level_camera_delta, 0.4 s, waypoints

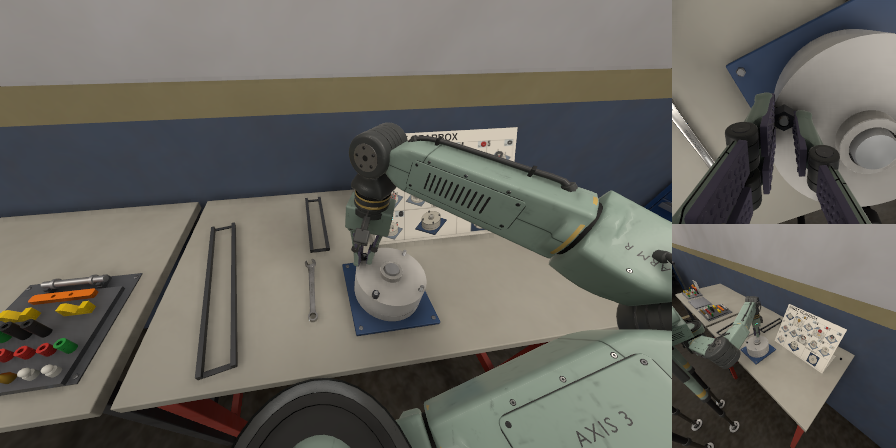R 64 395 331, 0 100 -1, 95 0 -31, 12. Base. Head -8 42. Camera 490, 0 67 74, 100 0 0

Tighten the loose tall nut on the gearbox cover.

R498499505500614500488 B500500500
